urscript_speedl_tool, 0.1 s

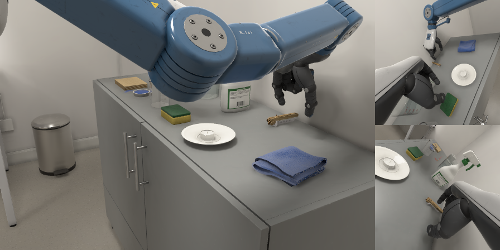R 304 325 961, 19 97 12, -49 -1 87, 54, tips 21 17 177, 21 121 178, 9 62 105, -15 57 94, -31 55 84. L -36 203 1024, 0 100 1, -100 0 6, 18, tips 21 -39 177, 22 -93 178, 9 -62 106, -14 -57 94, -30 -55 84. Camera 412, 0 37 93, 100 0 0

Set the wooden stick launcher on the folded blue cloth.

speedl(in_tool([-0.019, 0.081, 0.009, 0.04, -0.26, -0.02]), a=5) # right
rq_move(179) # right
set_thumb([0.000, 0.030, 0.000]) # right
set_index([0.000, -0.038, 0.000]) # right
set_middle([0.000, 0.000, 0.000]) # right
set_ring([0.000, 0.000, 0.000]) # right
set_little([0.000, 0.000, 0.000]) # right
speedl(in_tool([0.000, 0.000, 0.000, 0.00, 0.00, 0.00]), a=5) # left
rq_move(221) # left
set_thumb([0.000, 0.000, 0.000]) # left
set_index([0.000, 0.000, 0.000]) # left
set_middle([0.000, 0.000, 0.000]) # left
set_ring([0.000, 0.000, 0.000]) # left
set_little([0.000, 0.000, 0.000]) # left
